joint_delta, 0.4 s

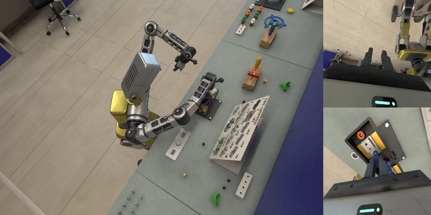R joints 107 -13 -100 46 -69 92 20, 490 98 104, 0 0 -100, 62 -79 0, 12. L joints -20 134 21 114 -43 100 18, 273 319 144, -51 13 -85, -25 -97 0, 26. Torso joints 302. Base. Camera 375 -619 1316, -14 46 -88, 99 5 -13

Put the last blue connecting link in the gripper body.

R493501496504497493502488 L499500500499500500499500 B500500500
